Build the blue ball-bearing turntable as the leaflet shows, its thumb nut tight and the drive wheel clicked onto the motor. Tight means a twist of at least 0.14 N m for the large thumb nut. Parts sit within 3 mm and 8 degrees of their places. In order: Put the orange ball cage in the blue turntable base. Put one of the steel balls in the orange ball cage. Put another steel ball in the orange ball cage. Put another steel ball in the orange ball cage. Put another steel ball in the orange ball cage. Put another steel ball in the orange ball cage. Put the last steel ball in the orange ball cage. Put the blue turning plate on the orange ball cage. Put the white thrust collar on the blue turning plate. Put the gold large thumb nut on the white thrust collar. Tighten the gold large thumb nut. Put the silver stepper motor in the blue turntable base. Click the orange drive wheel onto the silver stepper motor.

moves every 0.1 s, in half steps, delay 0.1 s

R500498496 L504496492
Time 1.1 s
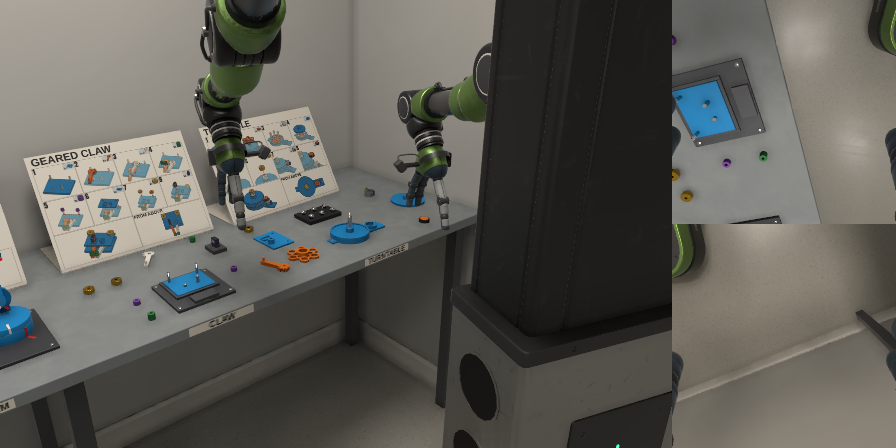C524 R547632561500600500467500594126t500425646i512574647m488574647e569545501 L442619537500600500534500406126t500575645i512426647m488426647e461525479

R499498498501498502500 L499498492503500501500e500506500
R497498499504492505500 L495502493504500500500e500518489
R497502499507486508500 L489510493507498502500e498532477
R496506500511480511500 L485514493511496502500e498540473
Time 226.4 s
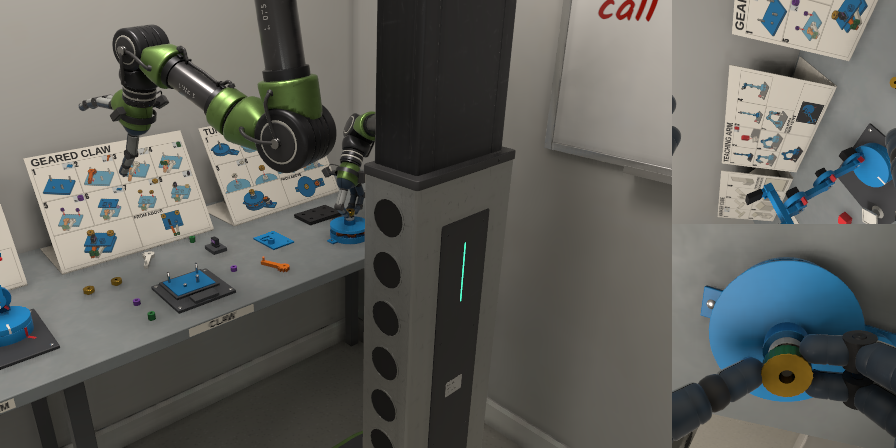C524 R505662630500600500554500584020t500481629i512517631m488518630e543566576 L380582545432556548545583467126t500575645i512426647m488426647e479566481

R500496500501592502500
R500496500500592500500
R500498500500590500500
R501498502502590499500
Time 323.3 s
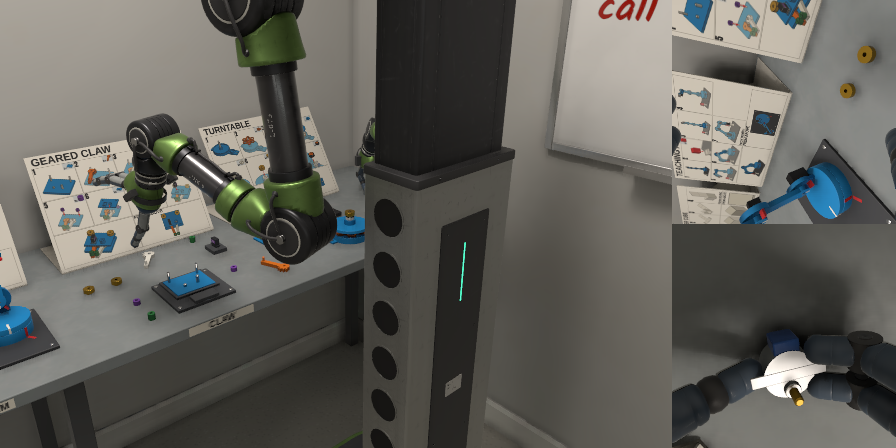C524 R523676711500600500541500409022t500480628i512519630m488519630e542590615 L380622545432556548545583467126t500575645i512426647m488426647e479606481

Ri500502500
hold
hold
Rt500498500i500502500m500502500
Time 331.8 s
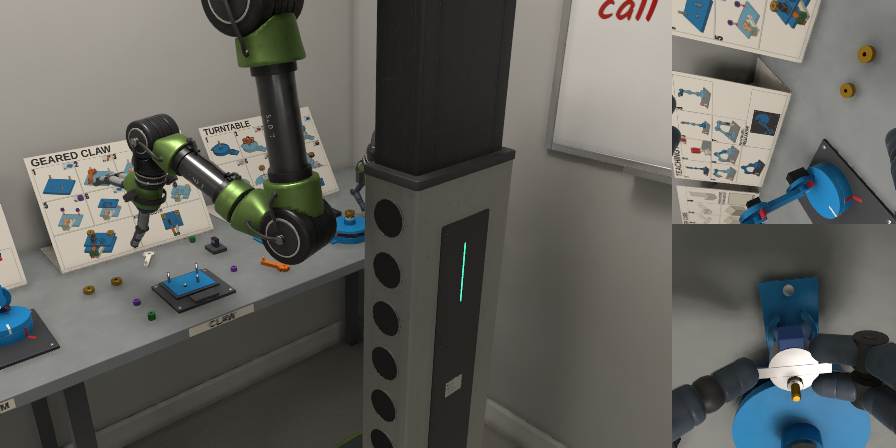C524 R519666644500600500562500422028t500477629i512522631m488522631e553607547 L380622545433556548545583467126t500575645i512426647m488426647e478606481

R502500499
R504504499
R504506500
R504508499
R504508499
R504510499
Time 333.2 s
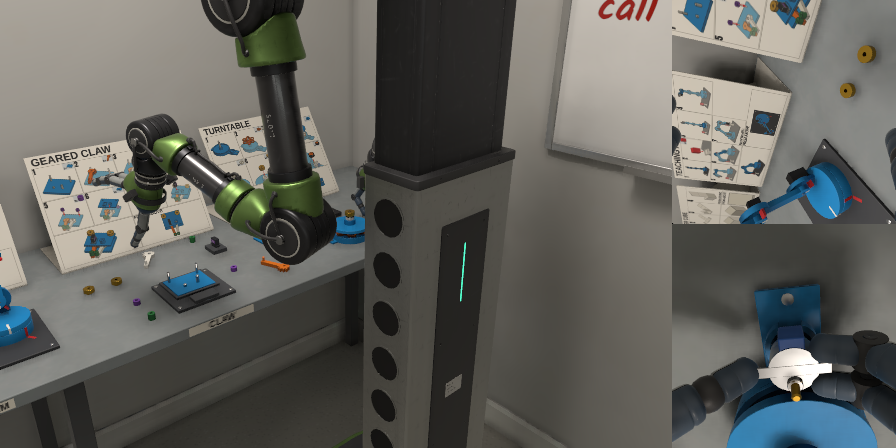C524 R520670645500600500562500422028t500477629i512522631m488522631e553607547 L380622545433556548545583467126t500575645i512426647m488426647e478606481

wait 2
R500502500
R499504498
R499504498
R499504498
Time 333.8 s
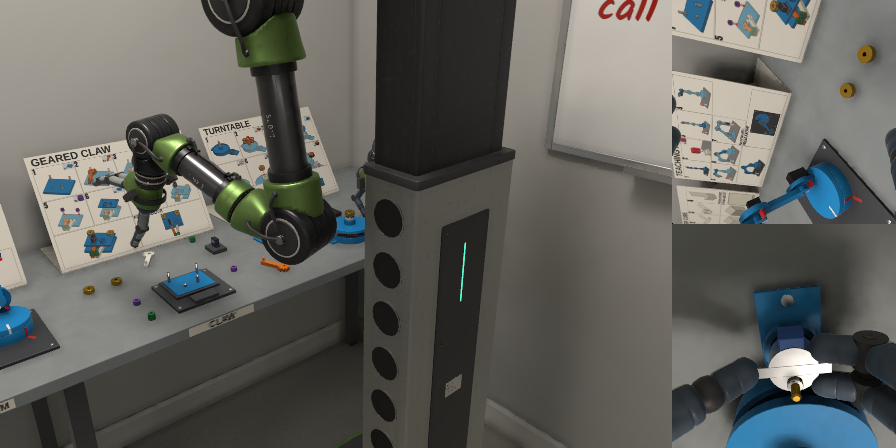C524 R520671645500600500562500422028t500477629i512522631m488522631e553607548 L380622545433556548545583467126t500575645i512426647m488426647e478606481

R502504499
R502504499
R502504499
R501504497
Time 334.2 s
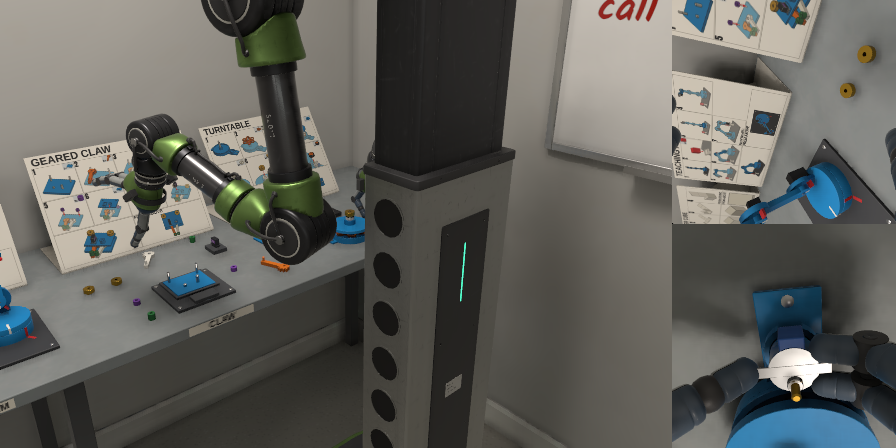C524 R520672644500600500562500422028t500477629i512522631m488522631e553607548 L380622545433556548545583467126t500575645i512426647m488426647e478606481

hold
R499502498
R499502498
R500502500
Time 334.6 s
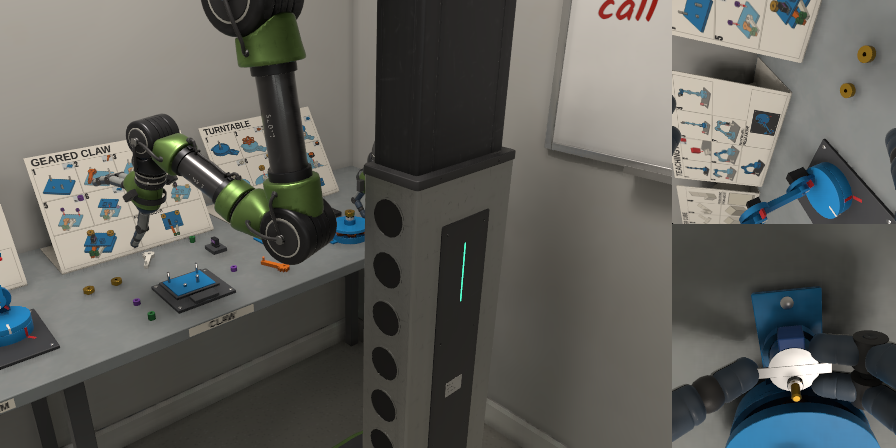C524 R520673644500600500562500422028t500477629i512522631m488522631e553607548 L380622545433556548545583467126t500575645i512426647m488426647e478606481

R500502500
R500502500
R502504499
hold
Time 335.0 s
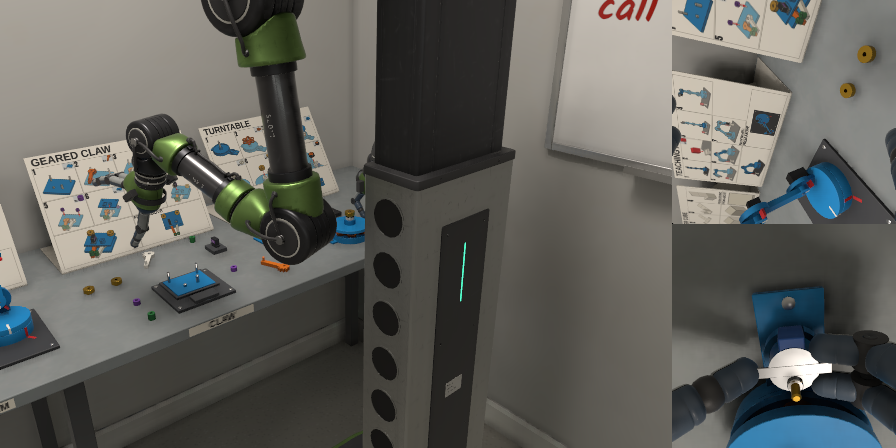C524 R520673645500600500562500422028t500477629i512522631m488522631e553607548 L380622545433556548545583467126t500575645i512426647m488426647e478606481

R502502499
R502502499
hold
hold
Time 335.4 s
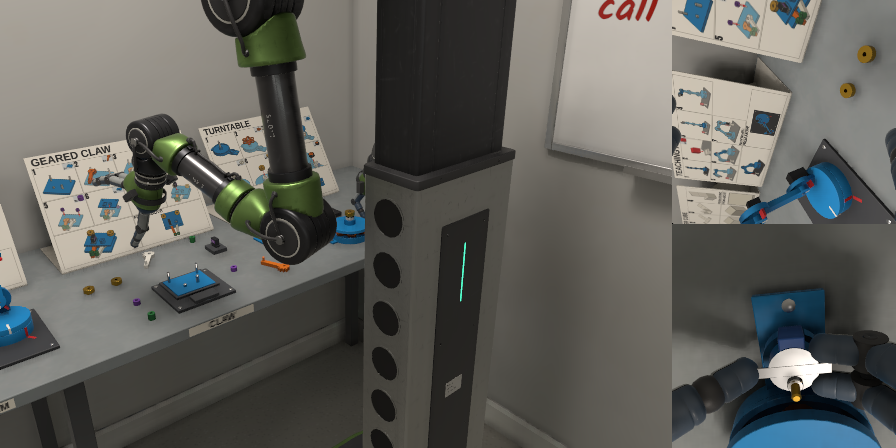C524 R520674645500600500562500422028t500477629i512522631m488522631e552607548 L380622545433556548545583467126t500575645i512426647m488426647e478606481

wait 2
R499500498
hold
R501502497
hold
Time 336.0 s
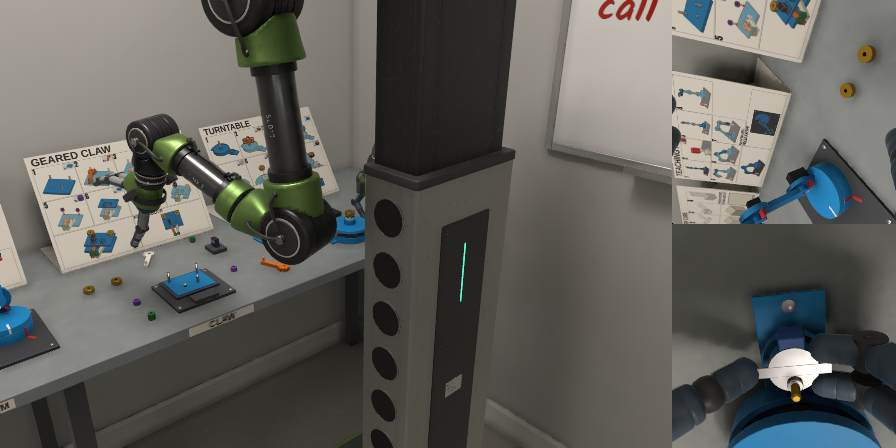C524 R520674645500600500562500422028t500477629i512522631m488522631e552607548 L380622545433556548545583467126t500575645i512426647m488426647e478606481

R502498499
hold
hold
hold
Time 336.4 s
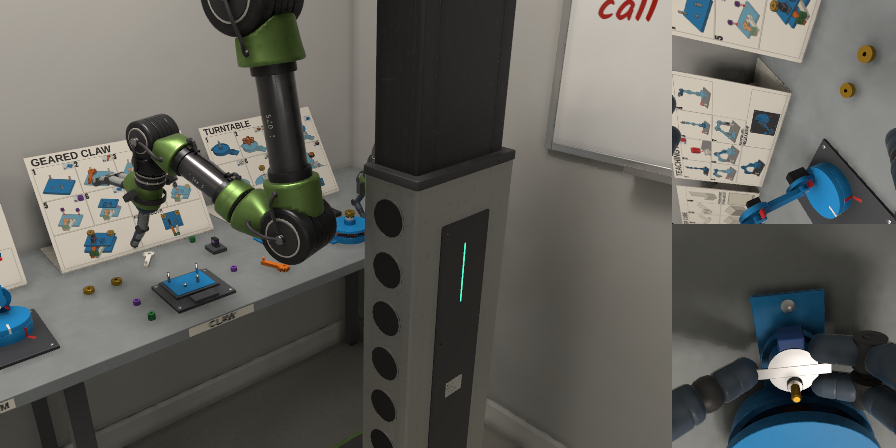C524 R520674644500600500562500422028t500477629i512522631m488522631e552607548 L380622545433556548545583467126t500575645i512426647m488426647e478606481

hold
hold
Rt500502500i500497499
Rt500501500i500499500m500499500
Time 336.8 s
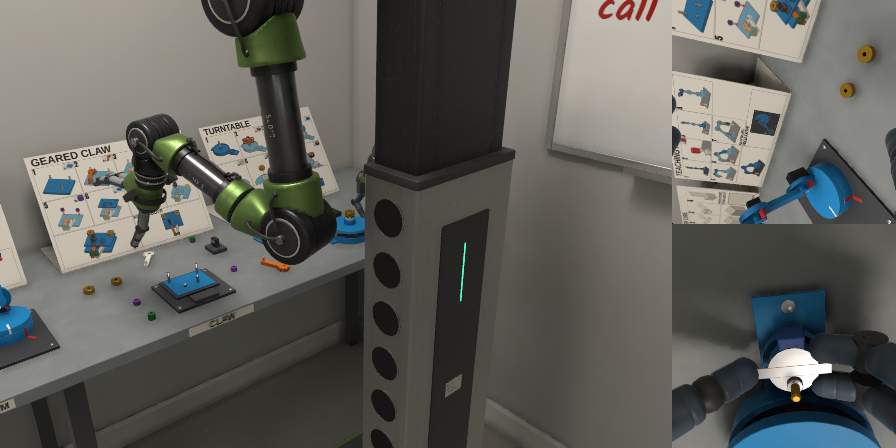C524 R520674645500600500562500422028t500477629i512522631m488522631e552607548 L380622545433556548545583467126t500575645i512426647m488426647e478606481

R501500497t500500499i500501500m500501500
Rt500499499i500502500m500502500
Rt500497500i500503500m500503500
Rt500496500i500504500m500504500
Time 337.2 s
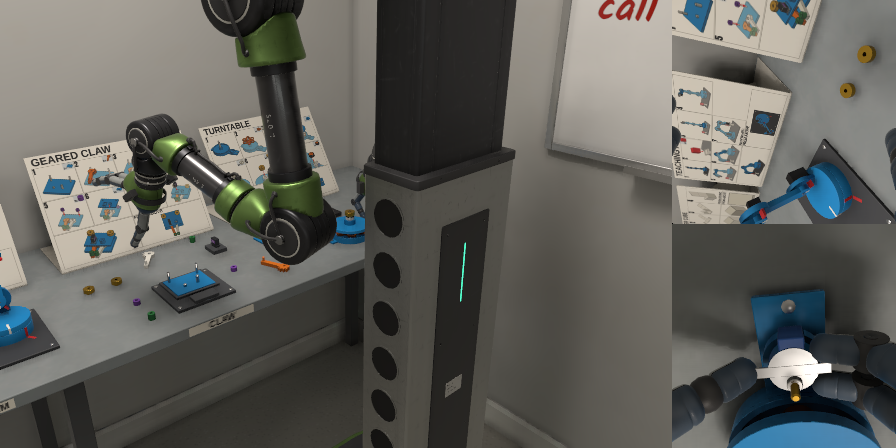C524 R520674645500600500562500422030t500476629i512523631m488523631e552607548 L380622545433556548545583467126t500575645i512426647m488426647e478606481

Rt500493500i500508500m500508500
Rt500494500i500509500m500508500
Rm500507500
Ri500502500m500502500
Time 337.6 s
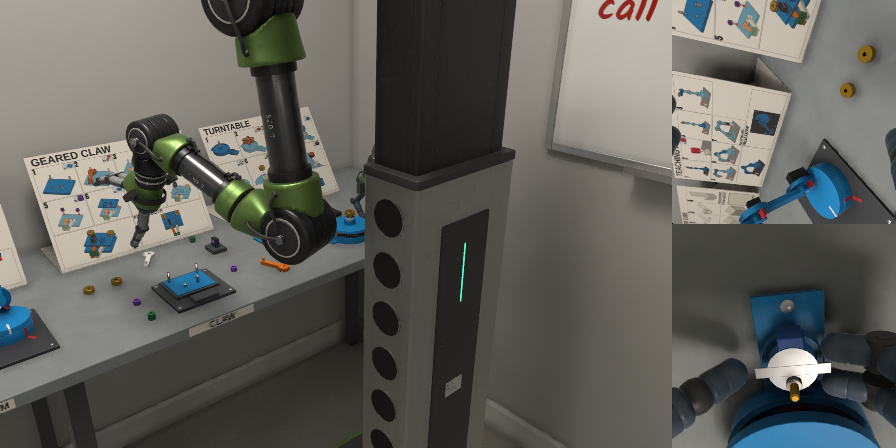C524 R520674644500600500562500422043t500470629i512530631m488530631e552607548 L380622545433556548545583467126t500575645i512426647m488426647e478606481

Ri500499500m500499500
R499496498
R499494498
R499490498
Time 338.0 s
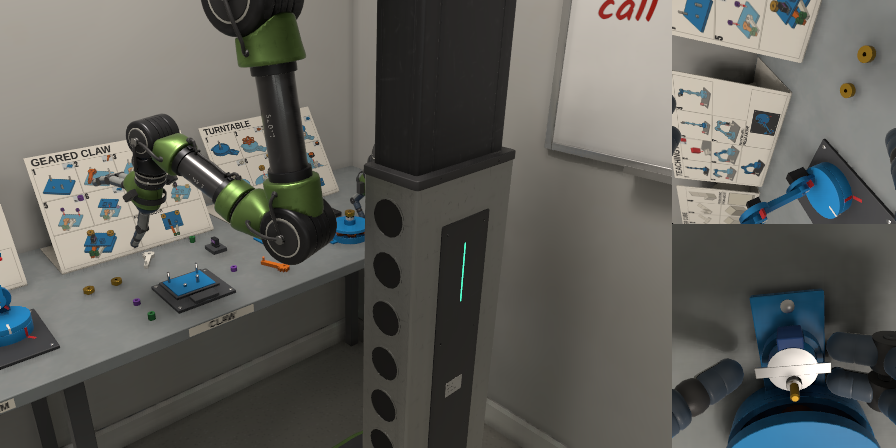C524 R520674644500600500562500422046t500468629i512532631m488531631e552607548 L380622545433556548545583467126t500575645i512426647m488426647e478606481

R502484499
R502478499
R502472499
R502472499
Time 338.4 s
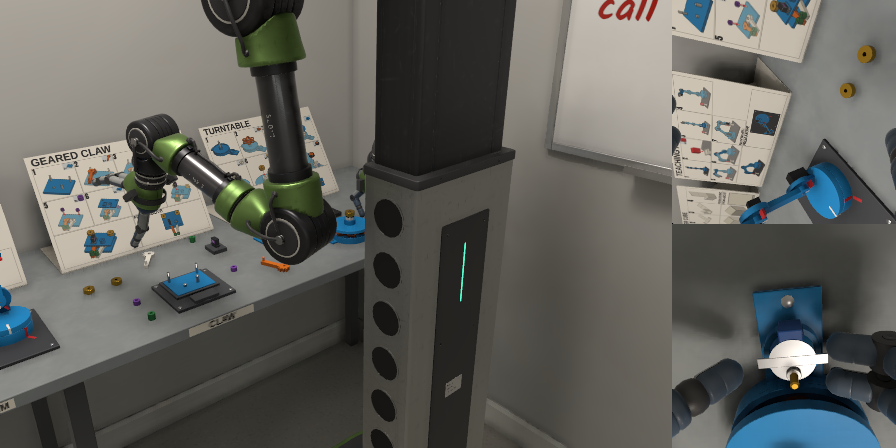C524 R520671644500600500562500422046t500468629i512531631m488531631e553607548 L380622545433556548545583467126t500575645i512426647m488426647e478606481

R503470497
R503472497
R501474497
R499482498
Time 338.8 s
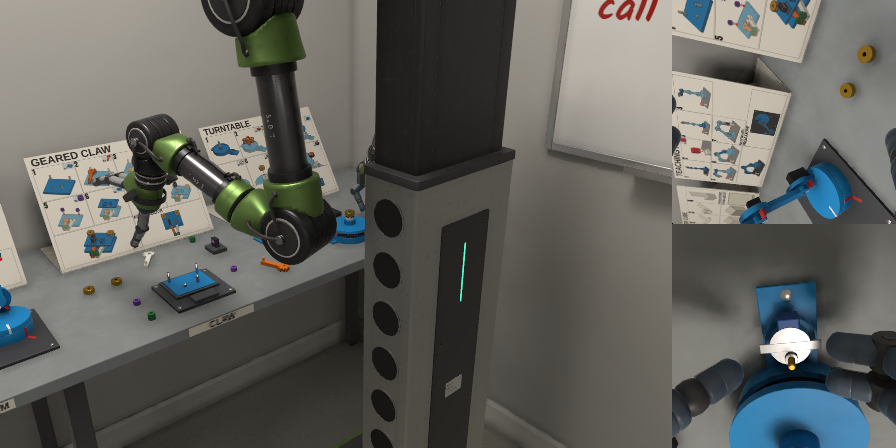C524 R520667644500600500562500422046t500468629i512531631m488531631e553607547 L380622545433556548545583467126t500575645i512426647m488426647e478606481

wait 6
R502500499
hold
hold
hold
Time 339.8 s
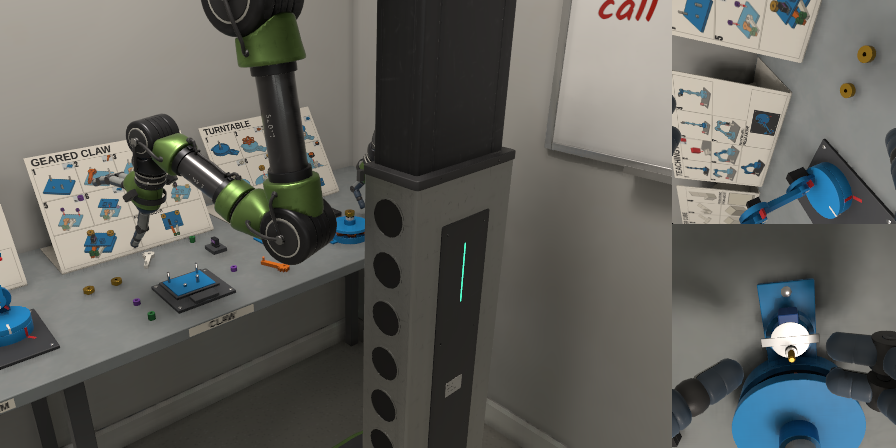C524 R520665644500600500562500422046t500468629i512531631m488531631e553607547 L380622545433556548545583467126t500575645i512426647m488426647e478606481

R511500502500498500500
R523500504500494500500
R539500507500490500500
R550498509500488500500
R562498513500486500500
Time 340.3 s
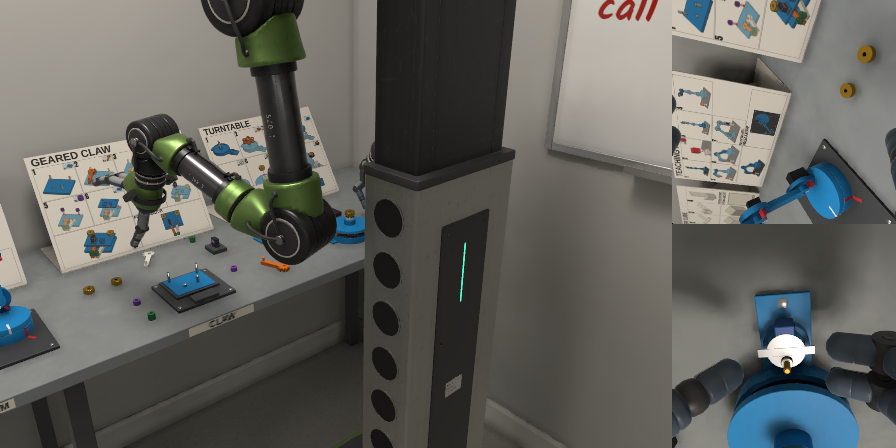C524 R523665645500600500564500423046t500468629i512531631m488531631e552607547 L380622545433556548545583467126t500575645i512426647m488426647e478606481

R572498516500484500500
R577500516502482499500
R578500516502480499500
R580500515500480500500
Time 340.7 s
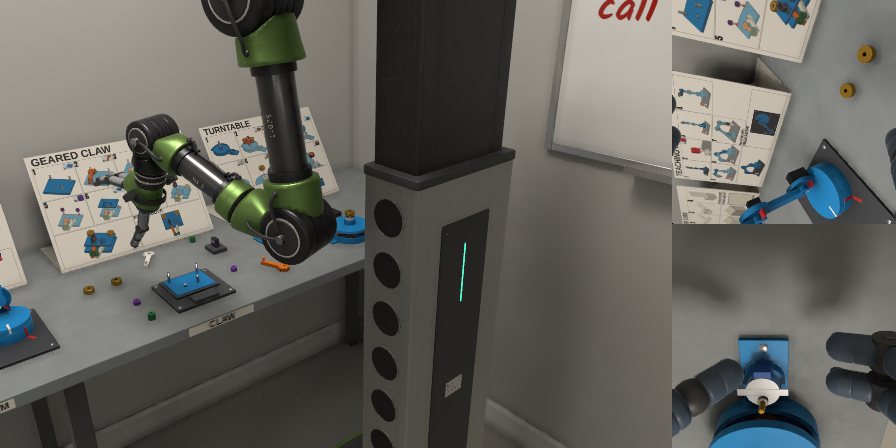C524 R534665648500600500571500429046t500468629i512531631m488531631e550607549 L380622545433556548545583467126t500575645i512426647m488426647e478606481

R581498517500480500500
R579502517500482500500
R577510516499486498500
R569518515499490498500
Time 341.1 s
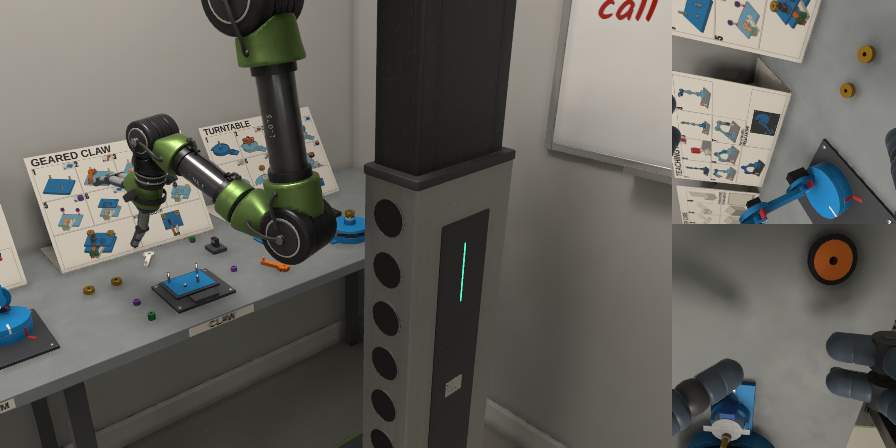C524 R547666651499600500579501438046t500468629i512531631m488531631e548607555 L380622545433556548545583467126t500575645i512426647m488426647e478606481

R562522513
R548524510
R536520506
R522512502
